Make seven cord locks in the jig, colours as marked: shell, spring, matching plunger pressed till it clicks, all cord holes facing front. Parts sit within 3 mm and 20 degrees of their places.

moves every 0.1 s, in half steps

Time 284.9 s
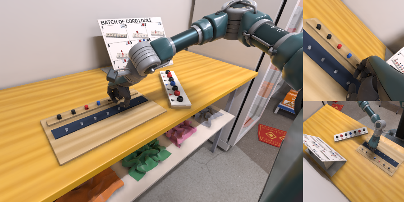C532 R470583378500600500423500564006t518531607i518562608m507543574r490540566l478539560e563510394

R498506495
R498514495
R500518496
R501514498
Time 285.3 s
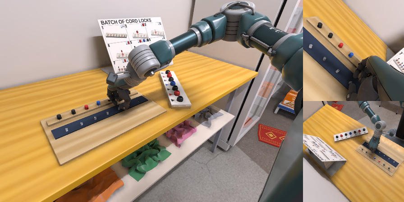C532 R470586378500600500423500564006t518531607i518562608m507543574r490540566l478539560e562511394

R501508498
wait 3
R499498497
hold
R499498497
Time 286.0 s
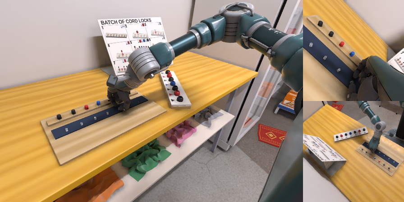C532 R470587378500600500423500564006t518531607i518562608m507543574r490540566l478539560e562512394

hold
hold
Rt500505500i501495500
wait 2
Ri500495500
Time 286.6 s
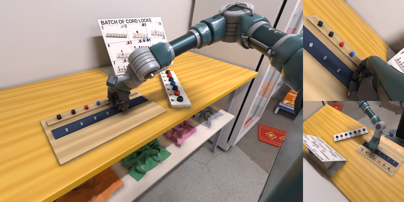C532 R470587378500600500423500564000t518536607i519558608m507543574r490540566l478539560e562512394

Rt500501500i500495500
Rt500501500i500495500
Rt500502500i501496500
Rt500503500
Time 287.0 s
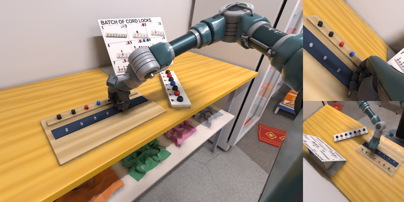C532 R470586378500600500423500564000t518537607i519553608m507543574r490540566l478539560e562512394

Rt500500499i500499499m500500499r500500499l500500499
Rt500500498m500500497r500501498l501500498
hold
Rt500502499i500497499m500500497r500500498l500500498
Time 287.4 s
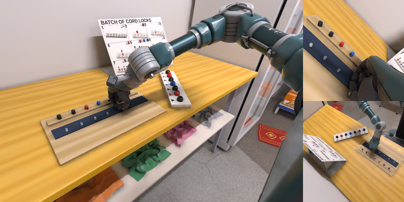C532 R470587378500600500423500564000t517536606i519553608m507543572r490541564l479539558e562512394

Rr500500498
R499490497
R501476498
R501472498m500500499
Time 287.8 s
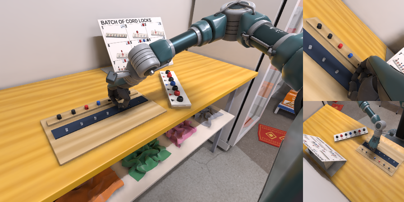C532 R470583378500600500423500564000t517536607i519552608m507543571r490541563l478539557e563511394

Rl501500499
hold
hold
hold
R501484498500502500500
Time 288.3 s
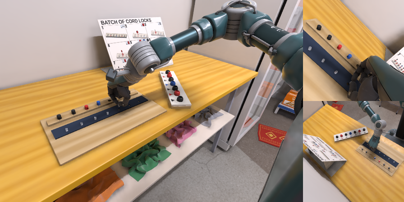C532 R470583378500600500423500564000t517536607i519552608m507543570r491541562l479539556e563510394

R504470500500506500500
R518460508500516500500e514476497
R533460514500526500500e521470496
R541466516500532500500e522480499
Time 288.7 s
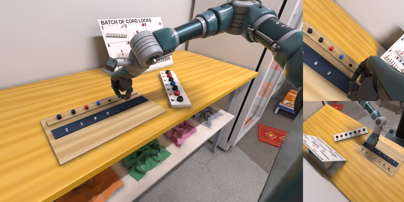C532 R474575380499600499431500572000t517536607i519552608m507543570r491541562l479539556e566505394

R544478515501534498500e520488500
R545486517501536498500
R547490518501536498500
R548494519501536498500
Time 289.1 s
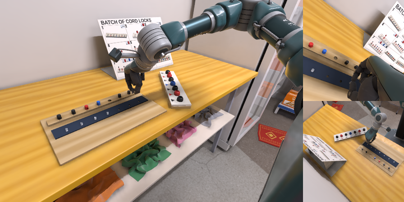C532 R484571384500600500452500588000t517536607i519552608m507543570r491541562l479539556e571503394

R548496519500536500500
R548496519500536500500
R547498516501534498500
R547500516501534498500
